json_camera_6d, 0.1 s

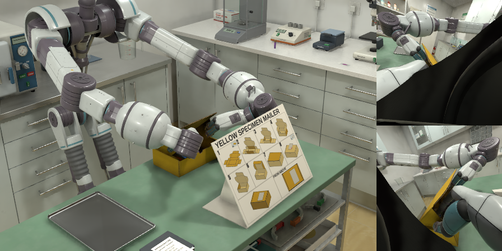R -50 79 1982, -52 36 77, 67 -39 64, 20, tips 22 37 153, 30 78 154, 6 78 154. L 90 17 2106, -52 36 77, 75 -24 62, 0, tips 22 -48 153, 30 -66 155, 5 -65 155. Base. Camera 1905, -2 -91 -42
{"right": {"position": [-0.050, 0.079, 1.982], "rotation": [-0.530, -0.847, 0.040, 0.667, -0.388, 0.635], "gripper": 0.020, "thumb": [0.022, 0.037, 0.153], "index": [0.030, 0.078, 0.154], "middle": [0.006, 0.078, 0.154]}, "left": {"position": [0.090, 0.017, 2.106], "rotation": [-0.408, -0.901, 0.150, 0.749, -0.236, 0.620], "gripper": 0.000, "thumb": [0.022, -0.048, 0.153], "index": [0.030, -0.066, 0.155], "middle": [0.005, -0.065, 0.155]}, "base": [0.000, 0.000, 0.000]}

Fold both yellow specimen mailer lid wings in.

{"right": {"position": [-0.046, 0.078, 1.978], "rotation": [-0.530, -0.847, 0.040, 0.668, -0.388, 0.635], "gripper": 0.020, "thumb": [0.022, 0.037, 0.153], "index": [0.030, 0.077, 0.155], "middle": [0.006, 0.077, 0.154]}, "left": {"position": [0.090, 0.018, 2.106], "rotation": [-0.406, -0.901, 0.151, 0.750, -0.234, 0.619], "gripper": 0.000, "thumb": [0.023, -0.065, 0.147], "index": [0.029, -0.054, 0.150], "middle": [0.006, -0.063, 0.154]}, "base": [0.000, 0.000, 0.000]}
